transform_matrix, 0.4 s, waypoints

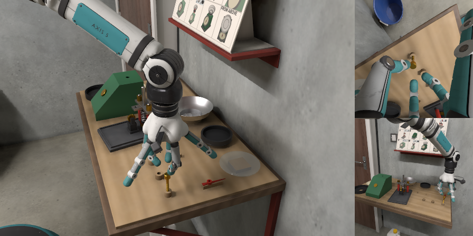R 517 -542 113, -1 1 -100, 10 99 1, 33, tips 0 -25 147, 113 -37 129, 14 20 147, -15 20 147, -113 -37 129. Base. Camera 205 -1087 604, 46 73 -50, 84 -54 -1
matrix: -0.995 0.103 -0.008 0.517 0.103 0.995 0.010 -0.542 0.009 0.009 -1.000 0.113; gripper: 0.033; thumb: 0.000 -0.025 0.147; index: 0.113 -0.037 0.129; middle: 0.014 0.020 0.147; ring: -0.015 0.020 0.147; little: -0.113 -0.037 0.129
base: 0.000 0.000 0.000

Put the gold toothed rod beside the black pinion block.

matrix: -0.994 0.109 -0.003 0.516 0.109 0.994 0.004 -0.545 0.004 0.004 -1.000 0.111; index: 0.114 -0.037 0.128; middle: 0.015 0.020 0.147
